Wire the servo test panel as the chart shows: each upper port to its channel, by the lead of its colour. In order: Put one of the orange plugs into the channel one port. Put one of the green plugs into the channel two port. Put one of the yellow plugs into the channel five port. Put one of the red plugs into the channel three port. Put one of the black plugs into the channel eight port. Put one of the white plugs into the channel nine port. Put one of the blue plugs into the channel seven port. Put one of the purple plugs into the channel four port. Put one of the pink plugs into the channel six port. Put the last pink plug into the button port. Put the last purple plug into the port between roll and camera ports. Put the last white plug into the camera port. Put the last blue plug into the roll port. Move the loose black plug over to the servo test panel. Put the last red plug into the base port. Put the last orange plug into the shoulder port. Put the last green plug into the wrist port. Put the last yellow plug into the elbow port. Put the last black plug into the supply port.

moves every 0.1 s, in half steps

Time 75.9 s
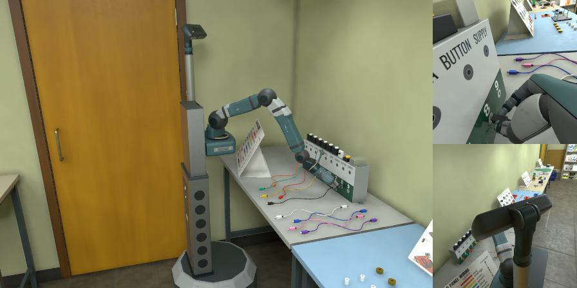C517 R652689660571566523516517403000t513537623i516557624m506545562e566579702

R512502508i507469482
R513502506498498501500
R513502501
R515504500
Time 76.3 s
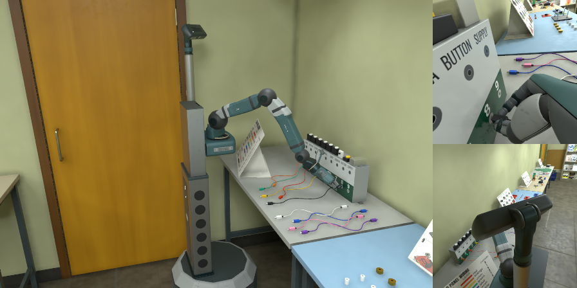C517 R653689660571567524516517403000t513537623i516557624m506545562e566579702

hold
R510502504
hold
Rt511533483
hold
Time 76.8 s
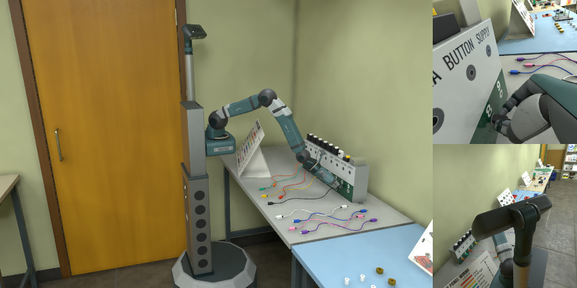C517 R653689660571567524517517403000t512537622i516557624m506545562e566580702

hold
R505502502500500500500t506518493i503483493
R503500501t499500500i500499500
Rt500498500i500502500
R503502501t500496500i500503500
Rt502491500i500507500m500500502
